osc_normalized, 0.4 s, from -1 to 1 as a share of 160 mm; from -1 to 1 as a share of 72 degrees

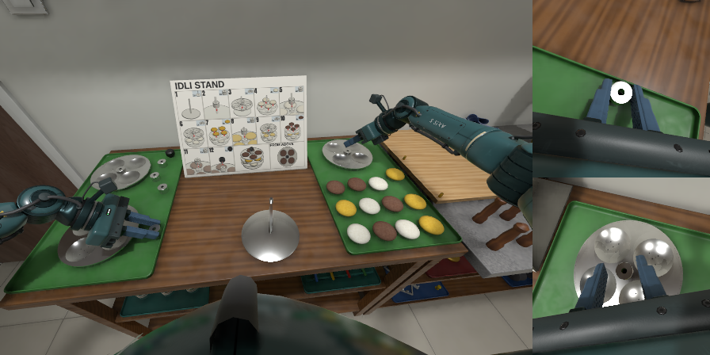R 692 -378 70, 53 31 -79, 51 -86 0, 39. L 427 247 25, 12 -69 -71, -99 -17 -1, 26. Base. Camera 111 -9 479, 72 -8 -69, -11 -99 0

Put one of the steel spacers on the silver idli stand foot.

[0.000, 0.000, 0.000, 0.000, 0.000, 0.000, 0.29, 0.001, 0.003, 0.202, 0.000, 0.000, 0.000, 0.69, 0.000, 0.000, 0.000]
